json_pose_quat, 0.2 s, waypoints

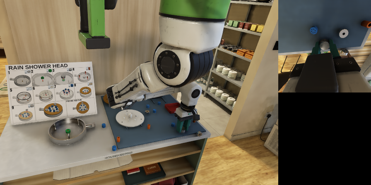R 549 -271 876, 0 0 -100, -2 -100 0, 31. Base. Camera -5 287 1463, 78 -41 -47, -43 -90 7
{"arm": {"position": [0.549, -0.271, 0.876], "rotation": [0.000, -1.000, 0.010, 0.001], "gripper": 0.031}, "base": [0.000, 0.000, 0.000]}

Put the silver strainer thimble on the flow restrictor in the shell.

{"arm": {"position": [0.550, -0.267, 0.899], "rotation": [0.000, -1.000, 0.010, 0.000], "gripper": 0.026}}
